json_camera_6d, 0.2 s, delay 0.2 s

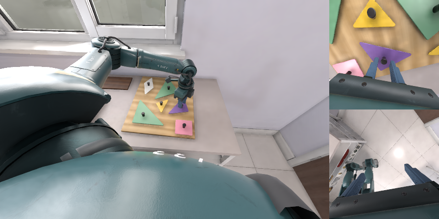R 461 235 84, 0 64 77, 77 49 -41, 110. L 94 -32 650, 0 64 77, 59 -62 52, 32. Base. Head 40 50. Camera 525, 0 -64 -77
{"right": {"position": [0.461, 0.235, 0.084], "rotation": [0.642, -0.587, 0.493, 0.767, 0.492, -0.413], "gripper": 0.110}, "left": {"position": [0.094, -0.032, 0.650], "rotation": [-0.805, -0.456, 0.379, 0.593, -0.617, 0.517], "gripper": 0.032}, "base": [0.000, 0.000, 0.000], "head": [0.697, 0.872]}

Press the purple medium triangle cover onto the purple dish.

{"right": {"position": [0.461, 0.235, 0.084], "rotation": [0.642, -0.587, 0.493, 0.767, 0.492, -0.413], "gripper": 0.110}, "left": {"position": [0.094, -0.020, 0.663], "rotation": [-0.805, -0.456, 0.378, 0.593, -0.617, 0.517], "gripper": 0.032}, "base": [0.000, 0.000, 0.000], "head": [0.697, 0.872]}
